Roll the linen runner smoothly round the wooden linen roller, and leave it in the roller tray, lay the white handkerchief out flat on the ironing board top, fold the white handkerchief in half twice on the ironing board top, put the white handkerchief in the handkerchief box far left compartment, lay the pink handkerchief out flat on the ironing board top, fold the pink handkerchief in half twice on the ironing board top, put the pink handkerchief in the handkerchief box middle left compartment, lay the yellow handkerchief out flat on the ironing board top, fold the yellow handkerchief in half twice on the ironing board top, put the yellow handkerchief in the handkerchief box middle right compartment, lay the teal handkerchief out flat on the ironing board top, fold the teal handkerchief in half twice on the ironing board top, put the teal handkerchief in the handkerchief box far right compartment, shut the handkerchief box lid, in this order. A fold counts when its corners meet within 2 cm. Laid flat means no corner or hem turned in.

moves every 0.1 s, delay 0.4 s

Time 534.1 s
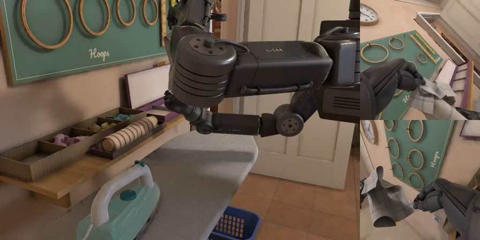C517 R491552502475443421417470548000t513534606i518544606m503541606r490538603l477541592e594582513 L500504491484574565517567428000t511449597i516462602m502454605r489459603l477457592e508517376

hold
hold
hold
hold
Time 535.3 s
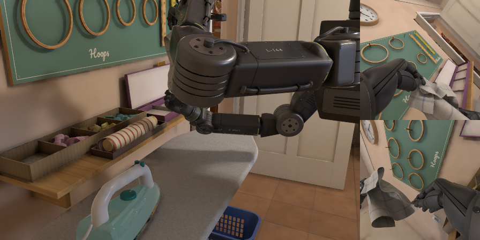C517 R491552502475443421417470548000t512538605i518544606m505540606r490538603l477540592e594582513 L500504491484574565517567428000t511449597i516462602m502454605r489459603l477457592e508517376

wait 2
Re498501490
Re496502480
R501500499e494501472
Re492500469
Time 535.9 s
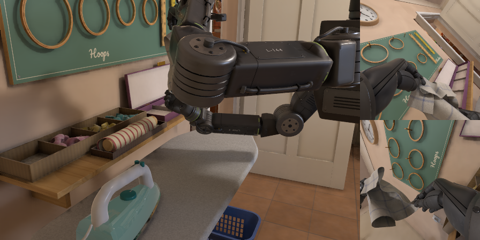C517 R491552502475443421417470548000t512538605i518544606m505540606r490538603l477540592e594582513 L500504491484574565517567428000t511449597i516462602m502454605r489459603l477457592e508517376

R502499501504501498500 L500501498499499500500
R504496503510504495500e507505494 L499501496498498500500
R506493505515505492500 L498502493497497499500
R507490505518507491500 L498502491497497499500
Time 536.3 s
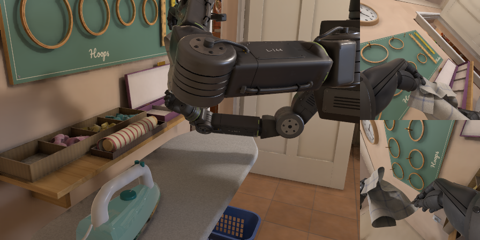C517 R491552502475443421417470548000t512538605i518544606m505540606r490538603l477540592e593582509 L500504491484574565517567428000t511449597i516462602m502454605r489459603l477457592e508517376

R508490505519507490500 L497503490497497499500
R509489505520507490500 L497503489497497499500
R509489505520507490500 L497504490497497499500
R510489506520507491500 L497505491497496499500
